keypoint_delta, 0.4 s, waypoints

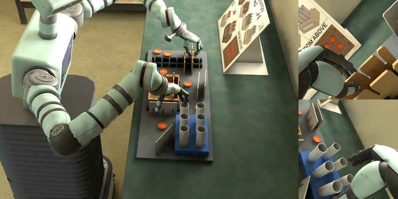R 55 931 968, 0 100 0, 89 0 45, 81, tips 13 -10 103, 18 89 104, 3 90 105. L 170 1070 1435, 7 100 -1, -99 8 7, 12, tips 13 -27 105, 20 -52 105, 6 -52 105. Base. Camera 1146, -1 68 73, 100 2 0

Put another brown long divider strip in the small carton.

R500500500t500500500i500500500m500500500 L500500500513499499488501501t500491500i500509500m499509500 B500500500
